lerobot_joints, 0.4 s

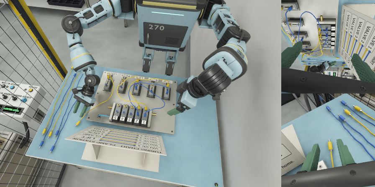R joints 99 52 -116 89 16 -50 -75, 634 -427 75, 75 -31 -58, -38 -93 1, 38. L joints 117 10 -81 40 109 -96 -70, 619 74 346, -9 -37 -93, 97 -25 1, 110. Torso joints 474. Base. Camera 943 -26 911, -51 -7 -86, -15 99 1
{"right_j1.pos": 98.9, "right_j2.pos": 52.5, "right_j3.pos": -115.5, "right_j4.pos": 88.5, "right_j5.pos": 16.0, "right_j6.pos": -50.3, "right_j7.pos": -75.4, "right_grip.pos": 35, "left_j1.pos": 116.8, "left_j2.pos": 9.8, "left_j3.pos": -81.2, "left_j4.pos": 40.3, "left_j5.pos": 109.4, "left_j6.pos": -96.1, "left_j7.pos": -70.0, "left_grip.pos": 100, "t1.pos": 473.7, "forward.pos": 0.0, "left.pos": 0.0, "turn_left.pos": 0.0}

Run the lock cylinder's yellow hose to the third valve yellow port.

{"right_j1.pos": 95.9, "right_j2.pos": 51.3, "right_j3.pos": -114.9, "right_j4.pos": 83.9, "right_j5.pos": 11.1, "right_j6.pos": -46.6, "right_j7.pos": -72.6, "right_grip.pos": 35, "left_j1.pos": 116.8, "left_j2.pos": 9.8, "left_j3.pos": -81.2, "left_j4.pos": 40.3, "left_j5.pos": 109.4, "left_j6.pos": -96.2, "left_j7.pos": -70.0, "left_grip.pos": 100, "t1.pos": 473.8, "forward.pos": 0.0, "left.pos": -0.1, "turn_left.pos": 0.0}
